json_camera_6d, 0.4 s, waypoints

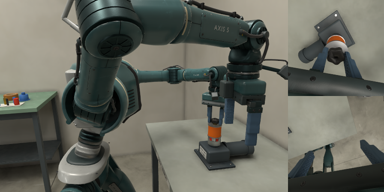R 223 76 485, 3 97 25, -2 25 -97, 110. L 312 109 902, 3 97 25, -79 -13 59, 37. Base. Camera 523, -3 -97 -25
{"right": {"position": [0.223, 0.076, 0.485], "rotation": [0.999, -0.028, -0.030, -0.022, 0.247, -0.969], "gripper": 0.110}, "left": {"position": [0.312, 0.109, 0.902], "rotation": [-0.606, 0.216, -0.766, -0.795, -0.127, 0.593], "gripper": 0.037}, "base": [0.000, 0.000, 0.000]}

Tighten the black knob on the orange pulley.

{"right": {"position": [0.223, 0.076, 0.485], "rotation": [0.999, -0.028, -0.030, -0.022, 0.247, -0.969], "gripper": 0.110}, "left": {"position": [0.312, 0.109, 0.902], "rotation": [-0.606, 0.216, -0.766, -0.795, -0.127, 0.593], "gripper": 0.057}, "base": [0.000, 0.000, 0.000]}
